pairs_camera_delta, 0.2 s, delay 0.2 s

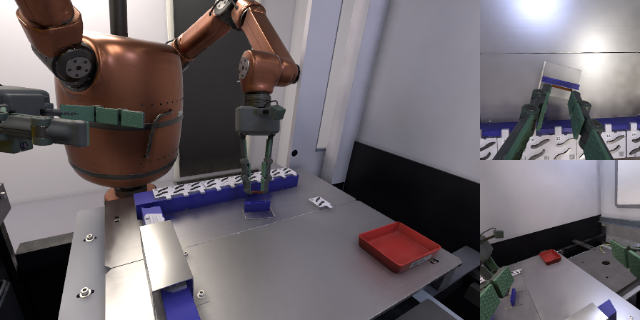R -153 -44 318, 99 12 3, 0 25 -97, 138. L 38 58 591, -1 99 13, -98 2 -20, 29. Camera 332, 6 -93 -37

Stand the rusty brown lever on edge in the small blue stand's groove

R: position x=+0 y=+0 z=+0 | L: position x=+1 y=+10 z=-2 rotation rx=-0.1 ry=-0.6 rz=-0.4 grip=-2
